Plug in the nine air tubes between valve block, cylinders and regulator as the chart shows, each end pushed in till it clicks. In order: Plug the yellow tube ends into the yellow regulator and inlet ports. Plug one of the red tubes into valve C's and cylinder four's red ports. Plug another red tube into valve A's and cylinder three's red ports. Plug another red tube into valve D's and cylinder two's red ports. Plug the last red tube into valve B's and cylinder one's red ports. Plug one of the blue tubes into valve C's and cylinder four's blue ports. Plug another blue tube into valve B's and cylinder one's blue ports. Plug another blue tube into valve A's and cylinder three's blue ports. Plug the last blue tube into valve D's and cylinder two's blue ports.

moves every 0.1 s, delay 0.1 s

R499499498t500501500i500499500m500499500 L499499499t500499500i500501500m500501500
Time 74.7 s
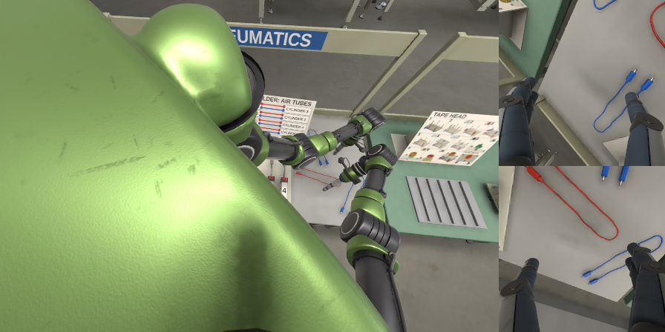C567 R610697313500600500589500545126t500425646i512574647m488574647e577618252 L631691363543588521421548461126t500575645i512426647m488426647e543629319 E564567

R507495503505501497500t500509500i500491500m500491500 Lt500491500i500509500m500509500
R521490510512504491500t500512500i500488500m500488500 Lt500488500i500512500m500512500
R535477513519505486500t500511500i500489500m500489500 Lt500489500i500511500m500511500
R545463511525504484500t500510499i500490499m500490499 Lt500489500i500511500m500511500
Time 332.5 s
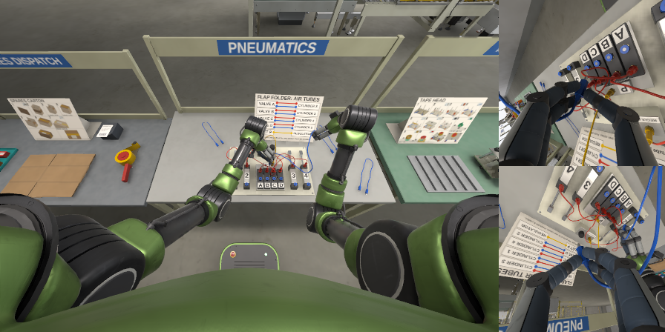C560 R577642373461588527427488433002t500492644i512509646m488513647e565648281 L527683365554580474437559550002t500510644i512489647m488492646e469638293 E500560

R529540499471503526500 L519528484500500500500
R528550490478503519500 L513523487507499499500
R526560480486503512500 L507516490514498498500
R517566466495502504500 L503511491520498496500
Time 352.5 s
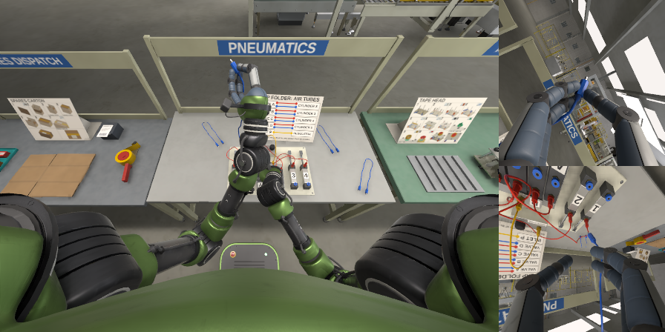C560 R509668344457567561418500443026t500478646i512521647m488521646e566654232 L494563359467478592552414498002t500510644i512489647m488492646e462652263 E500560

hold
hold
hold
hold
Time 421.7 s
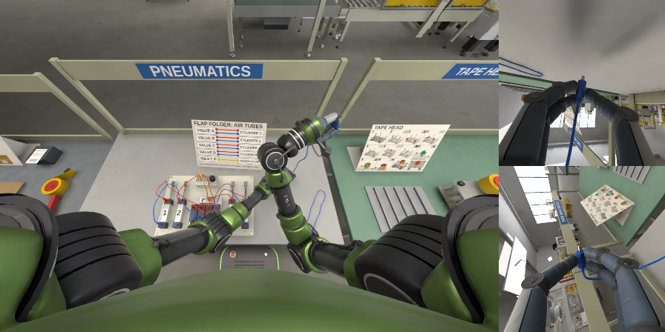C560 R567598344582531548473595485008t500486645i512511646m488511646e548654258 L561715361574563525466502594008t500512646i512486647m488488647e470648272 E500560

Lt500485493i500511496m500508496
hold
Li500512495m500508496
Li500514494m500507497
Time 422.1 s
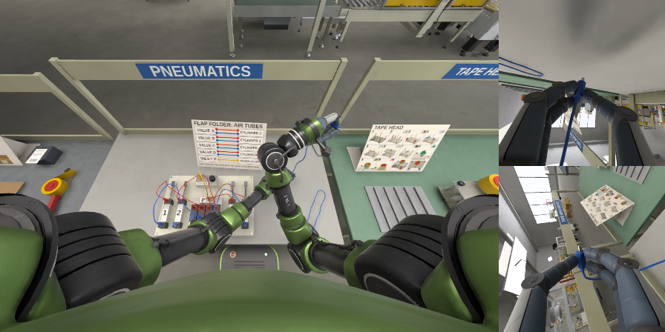C560 R567598344582531548473595485008t500486645i512511646m488511646e549654258 L561715361574563525466502594003t500509644i512486647m488491646e470648272 E500560

Lt500490496i500515494
hold
Lt500489495m500505498
Li500516493
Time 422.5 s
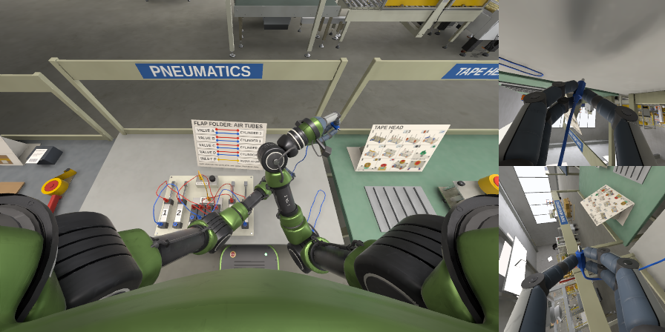C560 R567598344582531548473595485008t500486645i512511646m488511646e549654258 L561715361574563525466502594002t500508644i512486647m488493645e470648272 E500560

hold
Lt500488495
R500501497 L497497500502500500500i500517493m500506498
R505511487500496499500 L486486504506500501500
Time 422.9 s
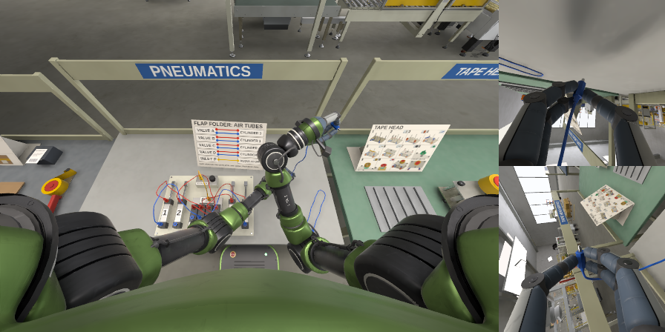C560 R567598344582531548473595485008t500486645i512511646m488511646e549654258 L561715361574563525466502594002t500508644i512486647m488493645e470648272 E500560

R510524474500491498500 L472472508512500502500
R513540462499485498500 L459457512518500505500t500487494i500518492
R511551457497481498500 L452447514523500509500t500486493m500507497
R504561463495477499500 L449440516525500513500i500519491m500506497
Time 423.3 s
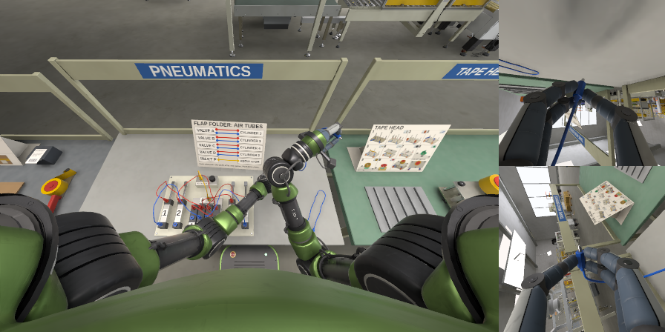C560 R570605337578530555476595482008t500486645i512511646m488511646e558655242 L553707363572561532466490594001t500508644i512486647m488493645e464651266 E500560

R494566474494474502500 L449438517527500516500
R482568490496473508500 L451436518527499519500
R472566503499474514500 L452435518527498521500
R464562514502476520500 L455432516527497523500
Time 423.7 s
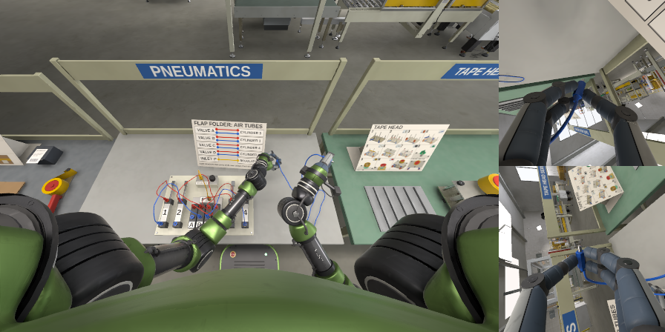C560 R568627329558534574482594471008t500486645i512511646m488511646e578646213 L535686371561560551472457586001t500508644i512486647m488494645e454654259 E500560

R459559521503478525500 L457430515527496525500
R457555526504480530500 L461428513527494526500
R456551529505482533500 L464427513526493527500
R456548532505484535500 L466426512525491527500t500486493i500515494m500508496
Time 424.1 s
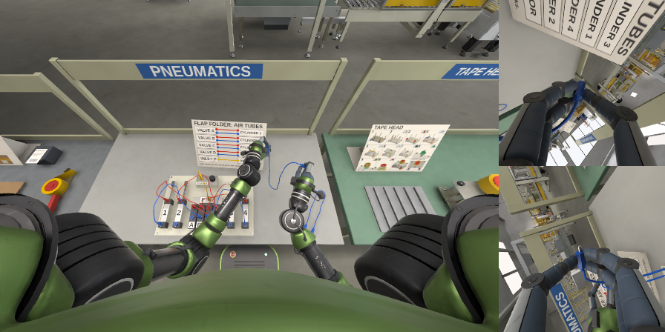C560 R555649335525543587465588467008t500486645i512511646m488511646e580643208 L520662377541556572486426566000t500508644i512486647m488494645e451655254 E500560

R456546534504485536500 L468425511524490527500
R455545537503486537500 L471424510523488527500
R455543538502487537500 L474424510522487526500
R454542540500488537500 L478422509521486524500
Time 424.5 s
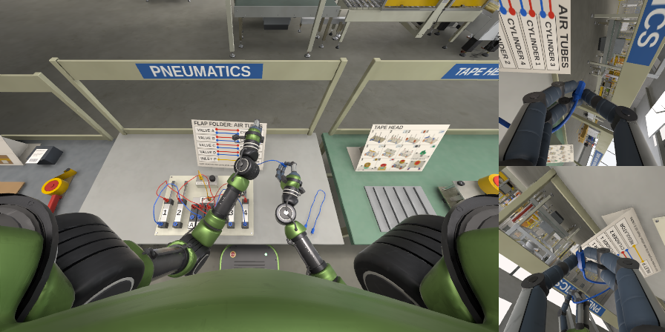C560 R538666347490541591438568462008t500486645i512511646m488511646e573648214 L508636381515542590508409541000t500507644i512485647m488495644e452654256 E500560

R454541542499489536500 L480422508520485522500
R453540543497490535500 L482421506520485520500
R453538543495491533500 L484421506519485518500
R455536541494493529500 L488423505517485515500
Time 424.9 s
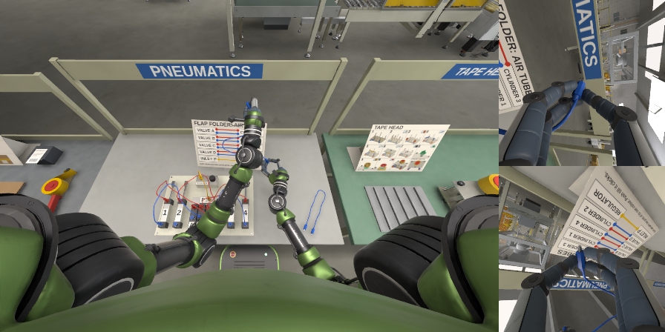C560 R521681362462530587420537452008t500486645i512511646m488511646e564653228 L501608385490519598529407521000t500507644i512485647m488495644e457653263 E500560

R459533538493494524500 L490427504515486512500
R466527531494495518500 L493439502512489509500
R474519523494496512500t500510496i500491497m500491496 L495453501509492506500
R485511512496498506500t500504499i500497499m500497499 L497472499506495503500
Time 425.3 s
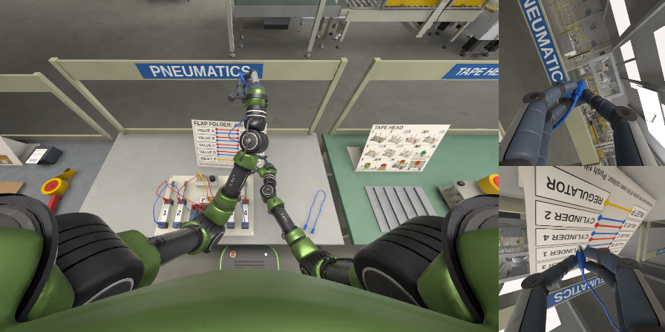C560 R506693375446521582417507444008t500486645i512511646m488511646e556655245 L497583387472498596542410510000t500507643i512485647m488495644e465649273 E500560

Rt500499500i500501500m500501500
Rt500498500i500502500m500502500
R499499499500500500500t500497500i500503500m500503500
Rt500496500i500504500m500504500
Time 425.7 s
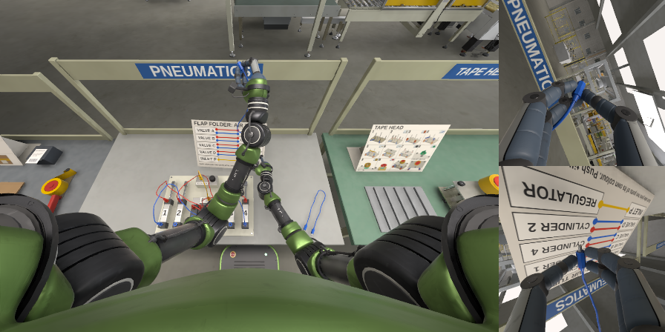C560 R503696378444521580418500442011t500485645i512513646m488513646e554655250 L496575387468493594544410508000t500507643i512485647m488495644e467648276 E500560

Rt500494500i500507500m500507500
hold
R500499499
hold
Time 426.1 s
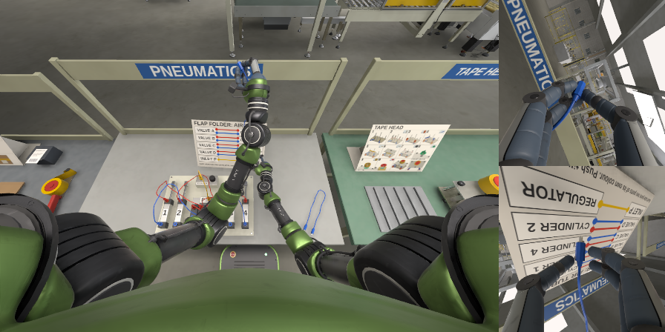C560 R503696379444521580418500442022t500479645i512519646m488518646e554655250 L496576387468492594544410508000t500507643i512485647m488495644e467648276 E500560

Ri500501500m500501500
hold
R501499497
R504496492499501498500
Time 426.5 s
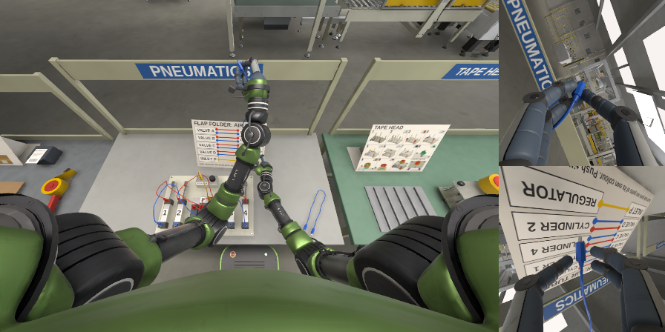C560 R503696379444521580418500442025t500478645i512521646m488520646e554655250 L496576387468492594544410508000t500507643i512485647m488495644e467648276 E500560

R508492487498502496500
R508489487495504493500
R506488490492506490500
R503488493488506488500
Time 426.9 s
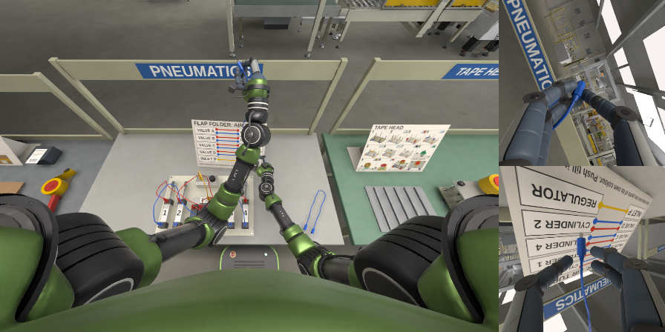C560 R505694375447525581417502444025t500478645i512521646m488521646e556655246 L496576387468492594544410508000t500507643i512485647m488495644e467648276 E500560

R501489495485504488500 L499499499
R500488496483501489500
R500488497481499490500
R500487498480496491500
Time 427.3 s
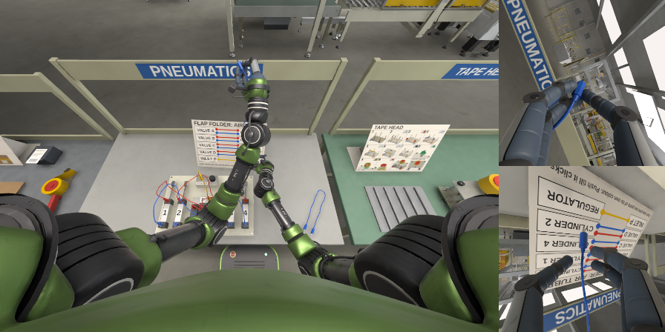C560 R506690374456545578414505449026t500478645i512521646m488521646e556655246 L496575387468492594544410508000t500507643i512485647m488495644e467648276 E500560

R500487498481495493500
R500489498486495495500
R500494498492496497500
hold
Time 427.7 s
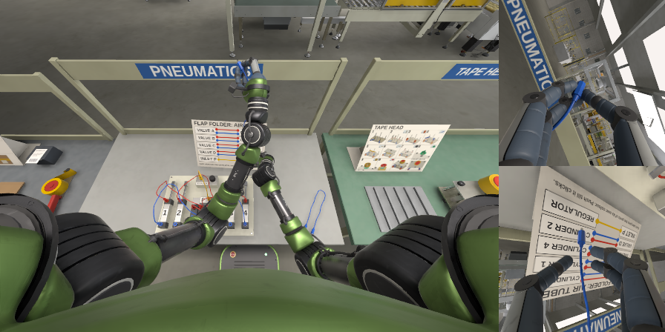C560 R506687373457564564417501444026t500478645i512521646m488521646e554655250 L496575387468492594544410508000t500507643i512485647m488495644e467648276 E500560

hold
hold
hold
hold
hold
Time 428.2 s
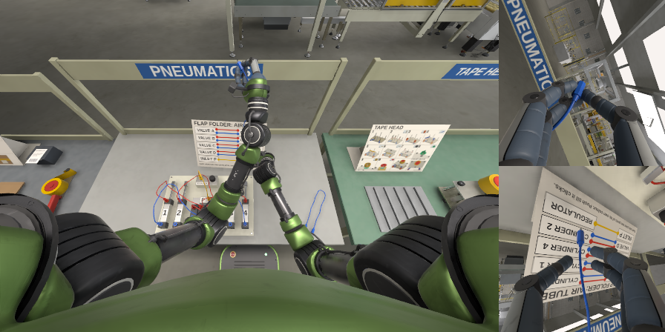C560 R506686373457567561418500442026t500478645i512521646m488521646e553655251 L496575387468492594544410508000t500507643i512485647m488495644e467648276 E500560

hold
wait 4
R501508499505498504500
R502517499510496509500
R501524501512494513500
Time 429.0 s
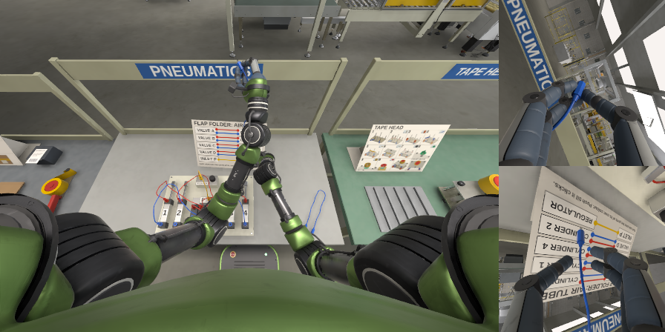C560 R507688373455564562419500441026t500478645i512521646m488521646e554655250 L496575387468493594544410508000t500507643i512485647m488495644e467648276 E500560

R498523502512493514500
R495518505508495510500
R493513506
R494507506
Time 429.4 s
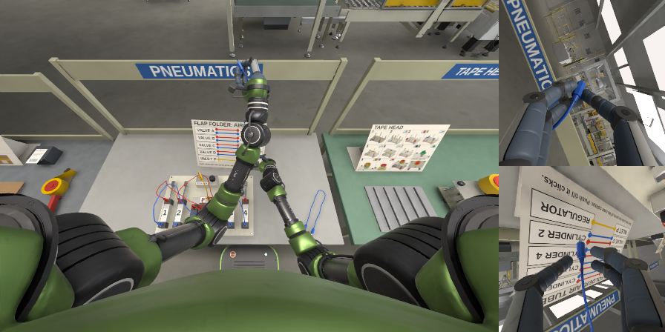C560 R505695375442549566424496436026t500478645i512521646m488521646e555655247 L496575387468492594544410508000t500507643i512485647m488495644e467648276 E500560

R496503503
R498501501
R499500499
hold
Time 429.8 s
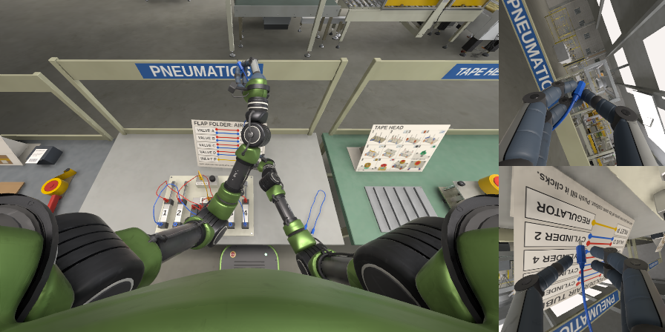C560 R504697376442548566424496435026t500478645i512521646m488521646e555655248 L496575387468493594544410508000t500507643i512485647m488495644e467648276 E500560

hold
hold
hold
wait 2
Rt500504500i500496500m500496500
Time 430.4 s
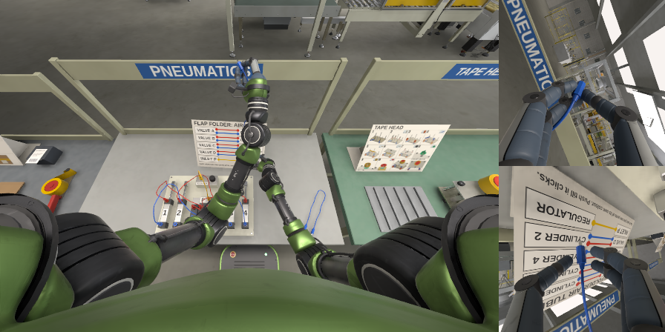C560 R504697376442548566424496435026t500478645i512521646m488521646e555655249 L496576387468492594544410508000t500507643i512485647m488495644e467648276 E500560

R501499498
R501499498501500501500i500496500
Rt500504500i500496500m500496500
Ri500496500m500496500
Rt500504500i500496500
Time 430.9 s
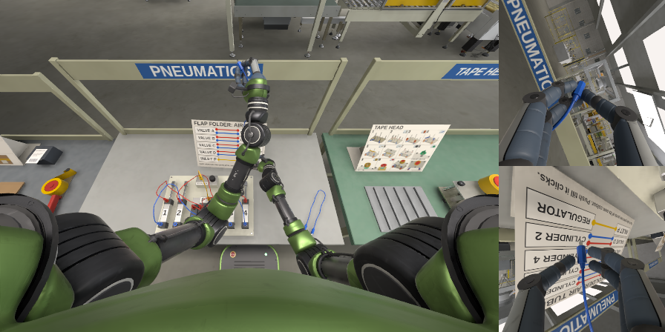C560 R505696376442548566424496436018t500482645i512517646m488517646e555655248 L496575387468492594544410508000t500507643i512485647m488495644e467648276 E500560

Rt500504500i500496500m500496500
Ri500496500m500496500
Rt500504500i500495500m500496500
Rt500499500i500501500m500496500
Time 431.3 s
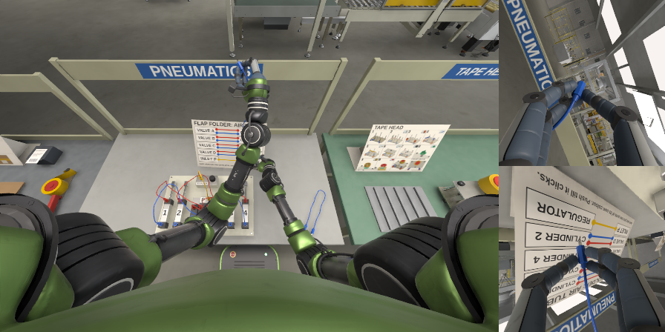C560 R505697376442547566424496435009t500486645i512513647m488512646e555655248 L496575387468492594544410508000t500507643i512485647m488495644e467648276 E500560

Rt500499500i500499500m500501500
Rt500506497i500494497m500496498
Rt500513495i500489496m500492497
Rt500510496i500492497m500493497
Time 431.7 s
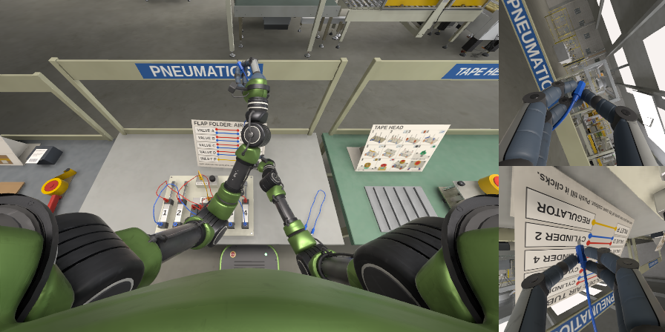C560 R505696376442547566424496435008t500486645i512512647m488511646e555655248 L496575387468492594544410508000t500507643i512485647m488495644e467648276 E500560

R498498499500500499500t500509496i500491496m500493497 L495504499498500499500
R494493500499500499500t500510496m500493497 L483518499494500494500
R490486501498499498500 L469534499489499487500
R486481502496499498500 L456548500484499480500
